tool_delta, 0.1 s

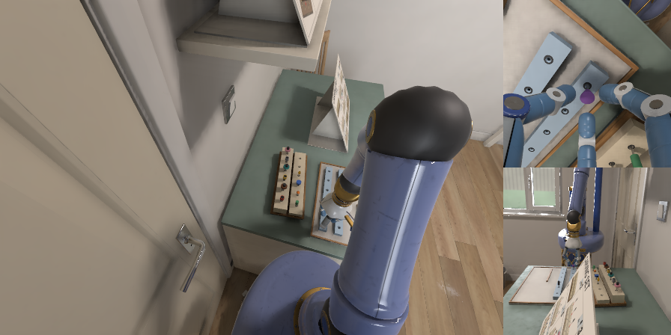R 269 715 304, 0 100 0, -99 0 16, 27, tips 0 -21 147, 19 11 147, -19 11 147. Base. Camera 782, 0 80 60, 100 0 0

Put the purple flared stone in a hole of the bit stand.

R500500509500500500499t500500500i500500500m500500500 B500500500
